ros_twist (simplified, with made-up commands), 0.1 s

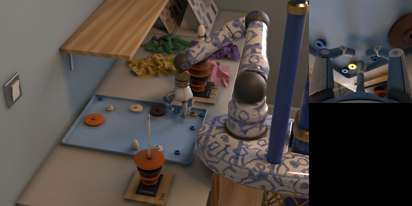R 356 -198 16, 0 0 -100, 50 -87 0, 28, tips 0 -22 132, 19 11 132, -19 11 132. Base. Camera -99 1492 1184, 27 -80 -54, -95 -32 -1

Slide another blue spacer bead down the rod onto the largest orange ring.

twist: {linear: {x: 0.043, y: -0.027, z: 0.017}, angular: {x: 0.00, y: 0.00, z: 0.00}}
gripper: {position: 0.030}
thumb: {thumb_x: 0.000, thumb_y: 0.000, thumb_z: 0.000}
index: {index_x: 0.000, index_y: 0.000, index_z: 0.000}
middle: {middle_x: 0.000, middle_y: 0.000, middle_z: 0.000}
cmd_vel: {linear: {x: 0.000, y: 0.000}, angular: {z: 0.00}}
